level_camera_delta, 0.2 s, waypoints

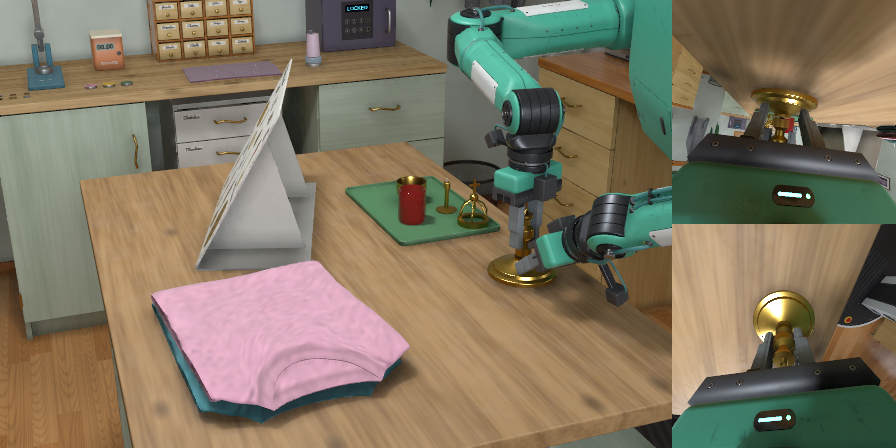R 292 582 1344, 0 100 0, 79 0 62, 29. L 307 613 1312, -34 61 72, -91 0 -42, 45. Camera 646, -1 38 92, 100 2 0

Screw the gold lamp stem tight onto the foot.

R499501500500500500516 L500507499499500499499
